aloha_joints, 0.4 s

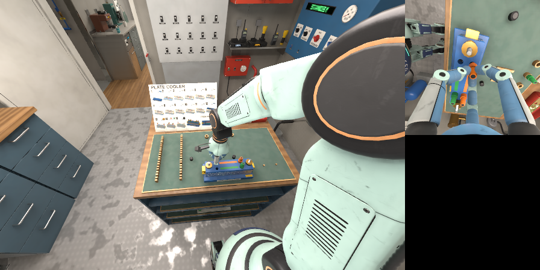R joints -16 13 123 -1 40 34, 374 111 132, 0 1 -100, 96 -28 0, 9, tips 0 -12 146, 12 7 146, -11 6 146. Torso joints 321. Base. Head -5 49. Camera 46 204 680, 66 -5 -75, -8 -100 0
[-0.286, 0.232, 2.151, -0.023, 0.691, 0.586, 0.06, 0.000, -0.012, 0.146, 0.012, 0.007, 0.146, -0.011, 0.006, 0.146, 0.321, 0.000, 0.000, 0.000, -0.080, 0.849]

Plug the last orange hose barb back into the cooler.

[-0.286, 0.232, 2.151, -0.023, 0.692, 0.586, 0.00, 0.000, -0.002, 0.141, -0.002, -0.001, 0.139, 0.004, -0.002, 0.138, 0.321, 0.000, 0.000, 0.000, -0.080, 0.849]
